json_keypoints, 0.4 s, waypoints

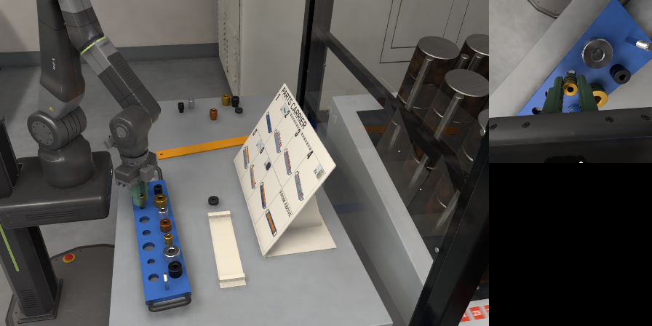R 279 -224 57, 0 0 -100, 63 78 0, 19. Base. Camera 370 -1166 824, 16 80 -58, 98 -18 2
{"arm": {"points": [279.3, -224.0, 177.3, 267.1, -239.0, 57.3, 291.5, -209.0, 57.3]}, "base": [0.0, 0.0, 0.000]}

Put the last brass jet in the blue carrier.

{"arm": {"points": [280.1, -222.1, 177.1, 273.5, -230.4, 57.1, 286.1, -214.9, 57.0]}}
